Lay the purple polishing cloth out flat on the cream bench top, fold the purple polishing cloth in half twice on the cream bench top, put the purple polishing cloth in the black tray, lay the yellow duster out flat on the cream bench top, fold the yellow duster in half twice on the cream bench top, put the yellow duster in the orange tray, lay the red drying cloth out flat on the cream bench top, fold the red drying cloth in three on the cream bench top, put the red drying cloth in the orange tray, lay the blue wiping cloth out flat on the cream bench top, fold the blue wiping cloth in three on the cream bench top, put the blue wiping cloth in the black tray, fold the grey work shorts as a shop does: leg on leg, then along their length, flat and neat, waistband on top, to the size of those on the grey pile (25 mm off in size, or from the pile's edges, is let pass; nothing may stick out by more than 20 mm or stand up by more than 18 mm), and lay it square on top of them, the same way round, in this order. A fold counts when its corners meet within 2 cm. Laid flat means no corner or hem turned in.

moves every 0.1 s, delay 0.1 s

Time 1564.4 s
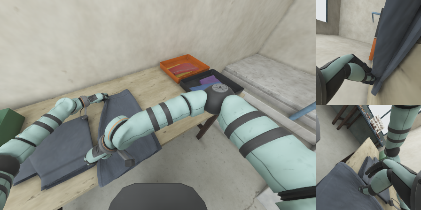C550 R447607275483598512408489462033t513517604i518563605m504562606e544557303 L419621365518573566420549467000t513468606i519457606m503460607e384587259 E500540

L498499499495505508500t500506499i499490501m500487500e494479510
L498500498494506510500t500516498i500483500m500482499
L497499498494506511500t500518499i500481499m500484499
L497499497493506511500t500512499i500487499m500488499
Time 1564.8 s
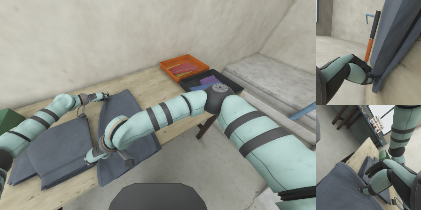C550 R447607275483598512408489462033t513517604i518563605m504562606e544557302 L418621365513579560413539469011t513473605i518449606m503449606e382580263 E500540

L497499497493505511500i499495499
L497499497494501510500
L496500497494497510500
L496500497495494510500
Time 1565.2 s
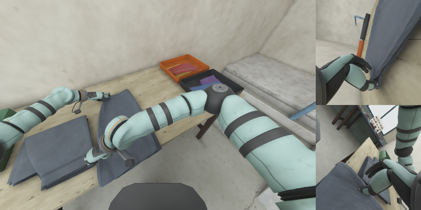C550 R447607274483598512408489462033t513517604i518563605m504562606e544557302 L415621363503586551407521471035t513484604i518437605m503437605e380572267 E500540

L496500496496493510500
L493500494496494509500
L491499493497495507500
hold
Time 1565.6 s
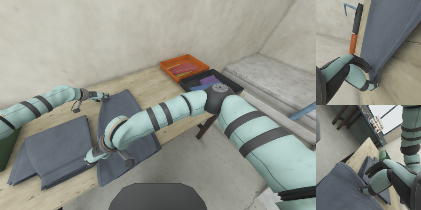C550 R447607274483598512408489462033t513517604i518563605m504562606e544557302 L412621362486588545408505461035t513485604i517437605m503437605e379564268 E500540

L499500498500499501500
hold
hold
R509496502499501500500 L501498499
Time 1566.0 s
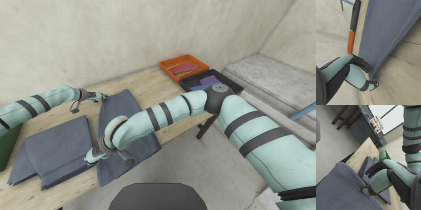C550 R447607274483598512408489462033t513517604i518563605m504562606e544557302 L410621361482588543409502459035t513485604i517437605m503437605e378562267 E500540

R519492506498503499500 L502495499
R529488510496505498500 L502492499
R535486513494506497500 L502490498499500500500
R538485515494507497500 L502488498
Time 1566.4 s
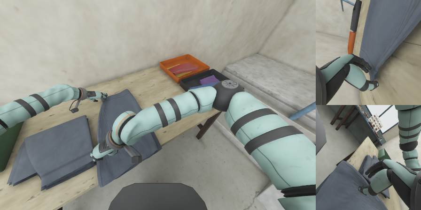C550 R455604277485598509407489466033t513517604i518563605m504562606e552554304 L411619361482588543409502459035t513485604i517437605m503437605e378561267 E500540

R538486515494507497500 L501488498
R538487514494506497500 L501489497
R538487515495506497500 L500490495500499500500
R539490518497507498500 L498488489500497499500
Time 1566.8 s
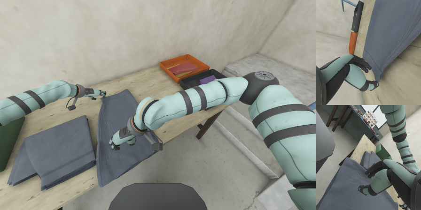C550 R471597284489599502403490477033t513517604i518563605m504562606e569547304 L411614360482589543409501459035t513485604i517437605m503437605e376558266 E500540

R539493521498508499500 L496487484500495499500
R539494521499508499500 L495486482500494498500e491480486
R539494520500508499500 L495486482499494498500
R539494520500508499500 L495486482499494498500
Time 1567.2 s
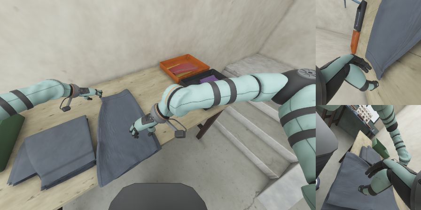C550 R488593293491600499401491489033t513517604i518563605m504562606e587543299 L409608354481589541412503453035t513485604i517437605m503437605e373550260 E500540

R539494521500508500500 L495486482499493498500
R539495520500508500500 L495486482499493498500
R539496520500508499500 L495486482500494498500
R539496520500508499500 L495487482500494498500
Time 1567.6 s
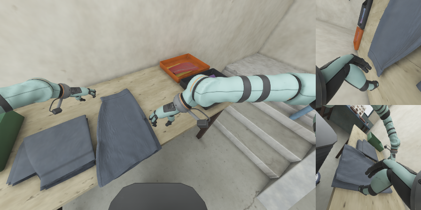C550 R505590302491600501400491501033t513517604i518563605m504562606e604540289 L406601346479590538418505444035t513485604i517437605m503437605e370542253 E500540

R537496520500508500500 L495488483499494498500
R531497516500506500500 L496490486499495499500
R523498511500504499500 L497493489500497499500
R512499506
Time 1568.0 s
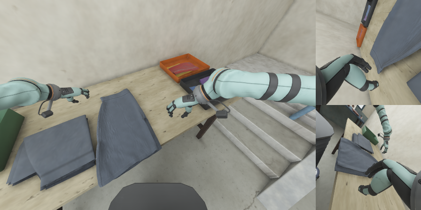C550 R521588311491600501401491512033t513517604i518563605m504562606e614539280 L404596339478591536423506437035t513485604i517437605m503437605e368535245 E500540

R504501502500501500500
hold
R500501499 L500500499
hold
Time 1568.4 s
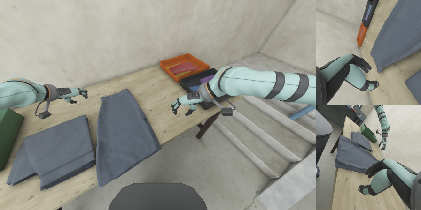C550 R524587313491600501401491514033t513517604i518563605m504562606e616539278 L403595338478591536424507436035t513485604i517437605m503437605e369534244 E500540

L501500499500499500500
hold
R500501499
R499501499
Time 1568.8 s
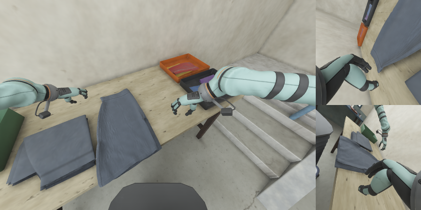C550 R524587313491600501401491514033t513517604i518563605m504562606e616539278 L403595338478591536424507435035t513485604i517437605m503437605e368534244 E500540

hold
hold
hold
B499499503
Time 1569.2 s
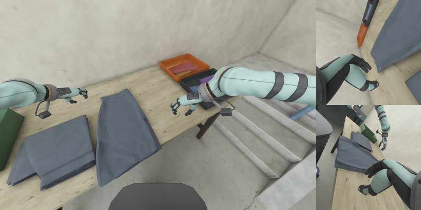C550 R524588312491600501401491514033t513517604i518563605m504562606e616539278 L403595338478591536424507435035t513485604i517437605m503437605e368534244 E500540

B496496513
B491492527
L501499497 B486487540
B483483552
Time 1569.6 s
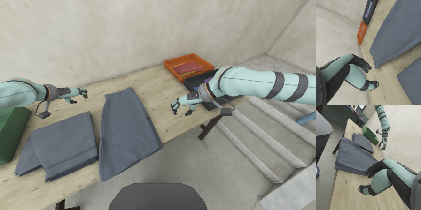C550 R524588312491600501401491514033t513517604i518563605m504562606e616539276 L403595337478591535424507435035t513485604i517437605m503437605e369534246 E500540

B480480561
B478478567
B477477571
B477477572
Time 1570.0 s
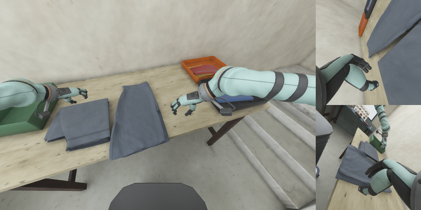C550 R524587312491600501401491514033t513517604i518563605m504562606e616539276 L403595338478591536424507435035t513485604i517437605m503437605e368534249 E500540

B478477570
B479479564
B482482556
B485485545
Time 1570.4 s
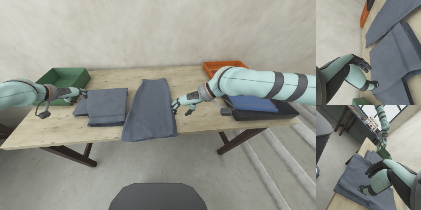C550 R524588313491600501401491514033t513517604i518563605m504562606e616539277 L403595338478591536424507435035t513485604i517437605m503437605e368534248 E500540

B489490533
B494494519
hold
hold
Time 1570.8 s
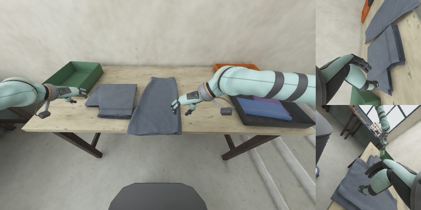C550 R524587313491600502401491514033t513517604i518563605m504562606e615539279 L403594338478591536424507435035t513485604i517437605m503437605e368534245 E500540

hold
hold
hold
R502507503500500502500
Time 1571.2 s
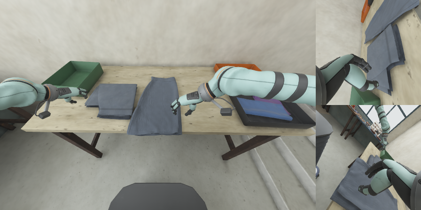C550 R524588312491600501401491514033t513517604i518563605m504562606e616539278 L403595338478591536424507435035t513485604i517437605m503437605e369534244 E500540

R504514509501499504500
R505520514501499507500
R506525518501499509500
R508529519502498510500
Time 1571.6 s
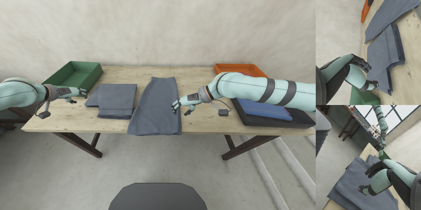C550 R525594318483599502402483513033t513517604i518563605m504562606e616544278 L403595338478591536424507435035t513485604i517437605m503437605e369534244 E500540

R508529519502498510500
R507528518502499509500
R506527516502499508500
R503525512501499505500
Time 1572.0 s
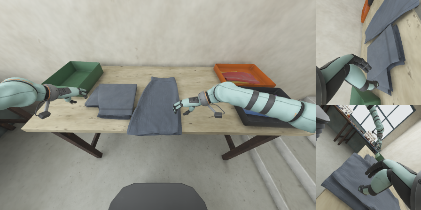C550 R528607326469595503405469510033t513517604i518563605m504562606e616559277 L403595338478591536424507435035t513485604i517437605m503437605e368534244 E500540

R499523507
R497522505
R497521505
R498516503e495506503
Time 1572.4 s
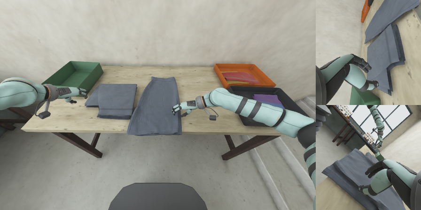C550 R527617330466594503406466509033t513517604i518563605m504562606e613569277 L403595338478591536424507435035t513485604i517437605m503437605e368534244 E500540

R499511500
R500507499
R500505498
hold
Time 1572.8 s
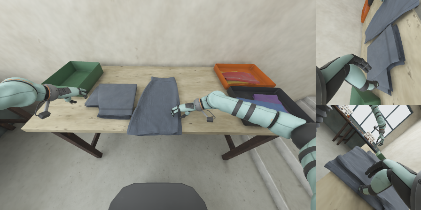C550 R527621331466594503406466509033t513517604i518563605m504562606e611571278 L403595338478591536424507435035t513485604i517437605m503437605e368534244 E500540

hold
hold
R497501499
R494501499501500500500
R492501500
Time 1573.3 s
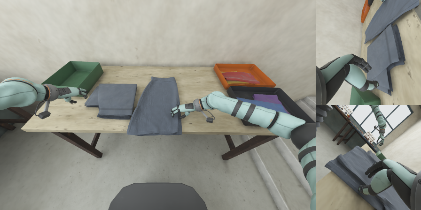C550 R526621330467594503406466509033t513517604i518563605m504562606e611572278 L403595338478591536424507435035t513485604i517437605m503437605e368534244 E500540

R492501501
R493502500
R493502499
hold
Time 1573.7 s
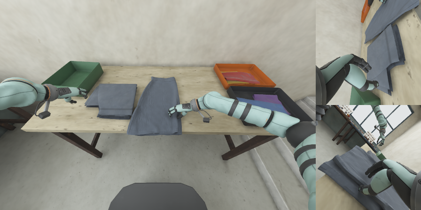C550 R522622331467594504406466509033t513516604i518563605m504562606e609572280 L403595338478591536424507435035t513485604i517437605m503437605e368534244 E500540

R499500499
hold
hold
R502501499t500502500i500497500m500497500
R504501499500501501500t500504500i500495500m500494500
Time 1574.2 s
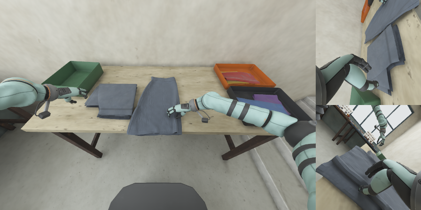C550 R521622331467594504406466509033t513516604i518563605m504562606e609573280 L403595338478591536424507435035t513485604i517437605m503437605e368534244 E500540

R505501498t500504500i500494500
R505502498t500504500i500494500m500494500
R505502499t500504500i500494500m500494500
R505502499t500504500i500494500m500494500
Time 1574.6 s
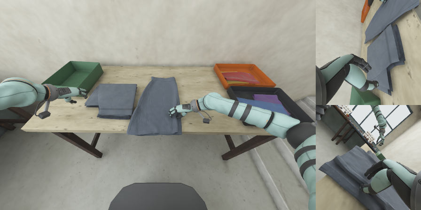C550 R523622330466594504407466509023t513520604i518556606m504556606e610573279 L403595338478591536424507435035t513485604i517437605m503437605e368534244 E500540

R504502499t500504500i500494500m500494500
R504502499t500504500i500494500m500494500
Rt500504500i500494500m500494500
Rt500504500i500493499m500494499
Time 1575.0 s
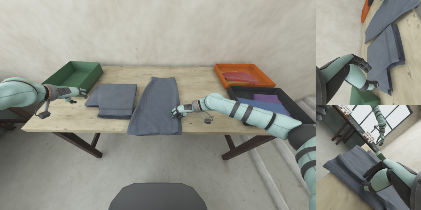C550 R525623330466594504407465510011t513525604i518549606m504548606e611573278 L403595338478591536424507435035t513485604i517437605m503437605e368534244 E500540

R501501499t500504500i500493499m500494499
Rt500505500i500494499m500494500
Rt500505500m500495500
Rt500506500i500496499
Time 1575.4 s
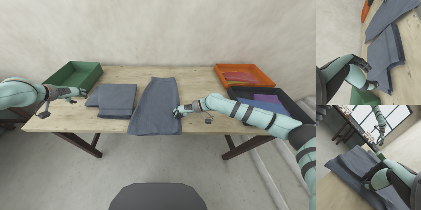C550 R525623330466594504407466509000t513529605i518542605m504542606e611573278 L403595338478591536424507435035t513485604i517437605m503437605e368534244 E500540

Rt500507500
Rt500506499
Rt501512496i499493497m500495497
Rt501517493i498489495m501493496
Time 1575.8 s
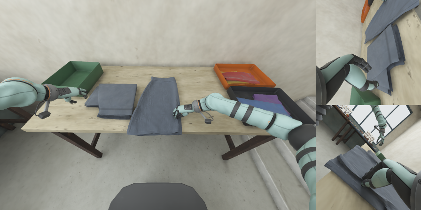C550 R525623330466594504407466509000t513531606i519541605m503540606e611573278 L403595338478591536424507435035t513485604i517437605m503437605e368534244 E500540

Rt502518493i498488495m501493496
R501499499
R501496499
R502495499499499499500
R503494499
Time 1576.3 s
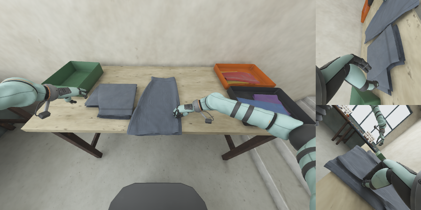C550 R525622330466594504407466509000t511530605i515540605m504539606e611573278 L403595338478591536424507435035t513485604i517437605m503437605e368534244 E500540

R502495499
hold
hold
hold
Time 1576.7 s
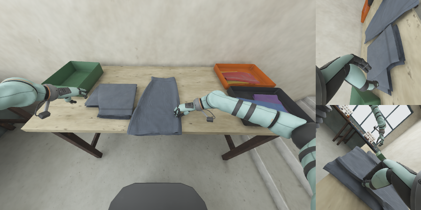C550 R526620330467594503406467509000t511530605i515540605m504539606e612571278 L403595338478591536424507435035t513485604i517437605m503437605e368534244 E500540

R501499500
R502497500
R503495499
R504493499
R505493499501500500500
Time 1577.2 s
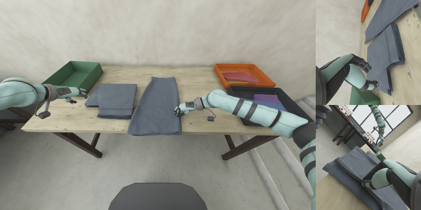C550 R527618330467594503406467509000t511530605i515540605m504539606e612570278 L403595338478591536424507435035t513485604i517437605m503437605e368534244 E500540

R505495498
R506497499
R508498500
R507499500
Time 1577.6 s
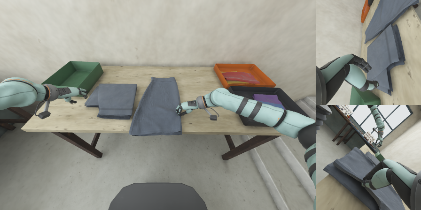C550 R529616330467594504406466509000t511530605i515540605m504539606e614569277 L403595338478591536424507435035t513485604i517437605m503437605e368534244 E500540

R505500499
hold
R501500499
hold
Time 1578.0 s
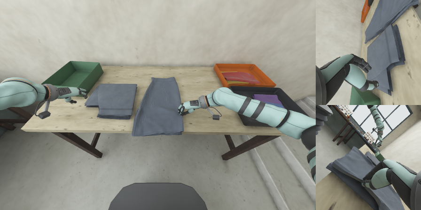C550 R531615330467594504406466509000t511530605i515540605m504539606e615569276 L403595338478591536424507435035t513485604i517437605m503437605e368534244 E500540

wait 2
R501505499e500499500
R501509499500501501500
R502511498
R502512498
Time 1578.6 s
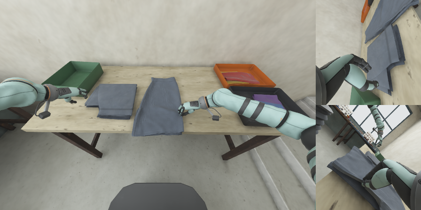C550 R531617331466594504406466509000t511530605i515540605m504539606e614569276 L403595338478591536424507435035t513485604i517437605m503437605e368534244 E500540

R502512499
R502510499
hold
R501502499
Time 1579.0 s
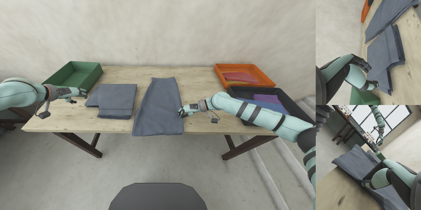C550 R532622330466594504407466510000t511530605i515540605m504539606e614572275 L403595338478591536424507435035t513485604i517437605m503437605e368534244 E500540

hold
R500501499
Rt503518494
R503500499t502511496i502495498m500501499
R505500499t502497499i502508501m499514501
R506500499500499499500t502487499i502520501m500520500
